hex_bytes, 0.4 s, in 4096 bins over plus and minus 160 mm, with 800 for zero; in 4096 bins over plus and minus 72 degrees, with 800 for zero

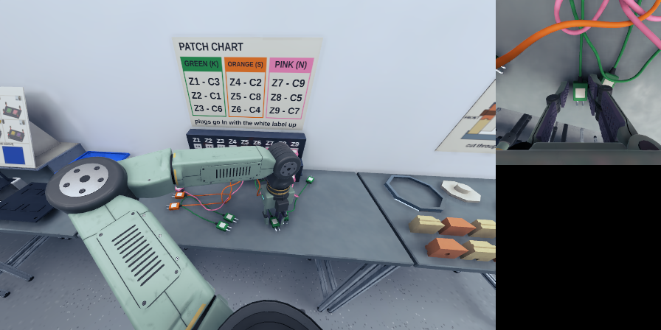R 85 489 324, 1 100 0, 97 -1 25, 33. Base. Camera 1359, 0 62 78, 100 0 0

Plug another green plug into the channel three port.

800800800800800800FFD800800800
